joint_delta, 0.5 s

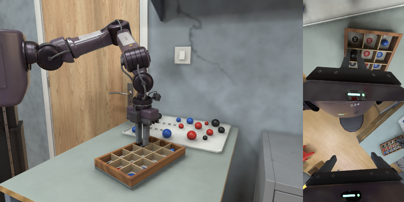R joints 158 11 -119 83 80 115 -43, 308 17 470, 0 0 -100, 0 100 0, 110. L joints -9 111 -10 105 -66 15 41, 377 496 46, 0 0 -100, 92 39 0, 21. Torso joints 735. Base. Camera 1013 221 336, -88 43 -21, 44 90 1

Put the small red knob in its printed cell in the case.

R500499500500499500500500 L654546351476487559417516
